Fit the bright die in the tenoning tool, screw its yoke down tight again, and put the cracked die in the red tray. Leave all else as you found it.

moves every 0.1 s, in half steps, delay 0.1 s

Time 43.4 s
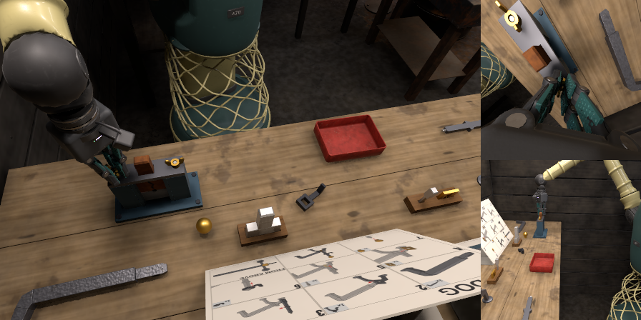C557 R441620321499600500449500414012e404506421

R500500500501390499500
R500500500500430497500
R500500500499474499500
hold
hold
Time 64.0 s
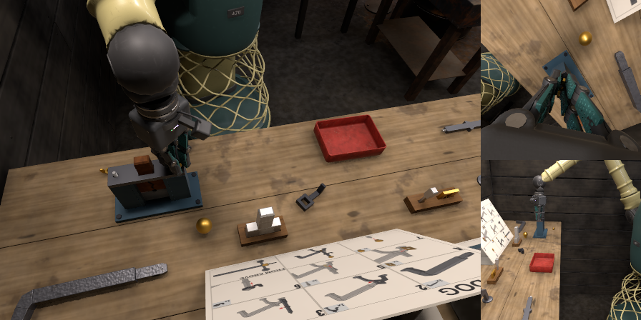C557 R469621328499600500448499415012e424503422

R499498501501386499500
R499498501501428499500
hold
R500498500500496500500
hold
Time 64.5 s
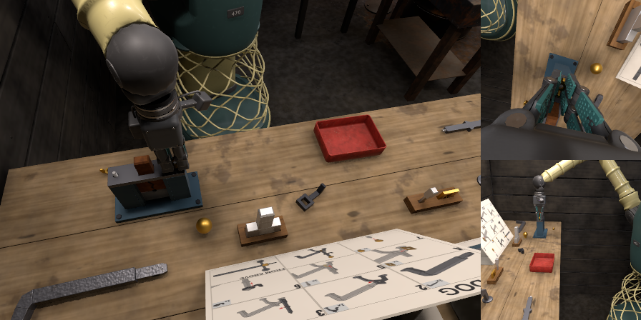C557 R469621328500600500521500402012e407510416

R499498501500498500514
hold
hold
hold
R503496500500510500500
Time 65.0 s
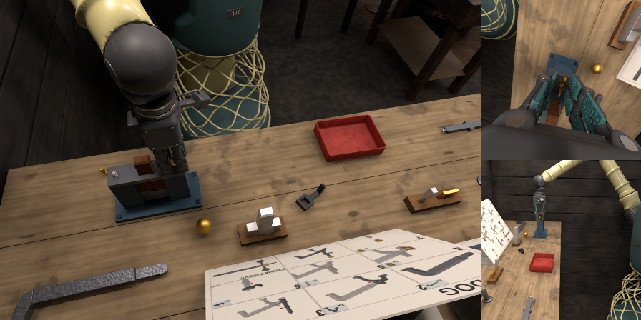C557 R469621328500600500522500403026e406510416

R500482500500550500500
R500466500500594500500
R503468503499616501500e583458541
R503484503500618500500e591466535
R500498500500620500500e601474531
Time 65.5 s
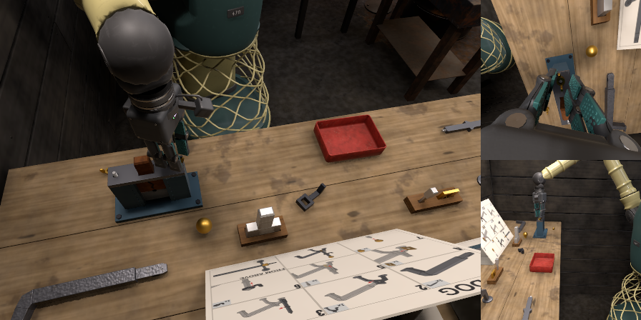C557 R469616328500600500454500411026e423501424

R500500497500620500500
R501500501501618501500
R501500501501618501500
R500500500499620501500
R500498500499620501500
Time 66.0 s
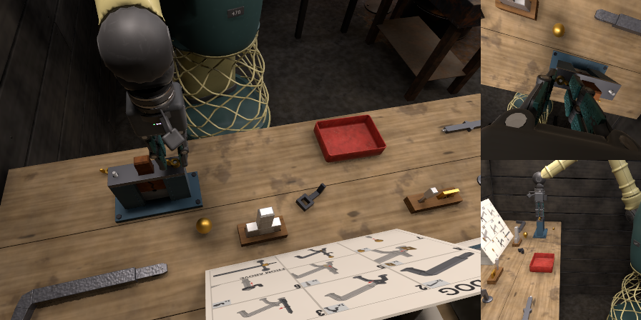C557 R469616328500600501400500492026e446499430

R501500501500618500500
R501508501500618500500
R499524501500620500500
R499532501500612500500
R500524500500568500500
